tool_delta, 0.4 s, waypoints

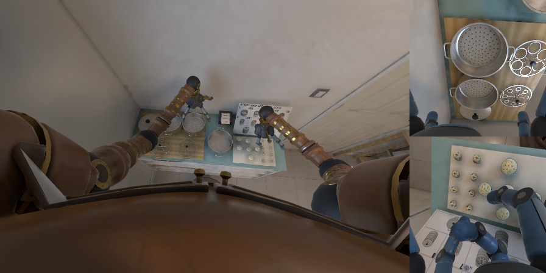R 431 944 377, 26 94 -23, -70 35 63, 96, tips 0 -141 158, 35 0 179, 0 -26 113, -34 0 179. L -65 888 601, 1 100 2, 70 1 -71, 195, tips 0 137 159, 138 0 161, 0 -138 161, -138 0 161. Base. Camera 1160, 0 92 39, 100 0 0

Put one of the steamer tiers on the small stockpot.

R500501500500500500499t500500500i500500500m500500500r500500501 L474477517499498505500t500500500i500500500m500500500r500500500 B500500500
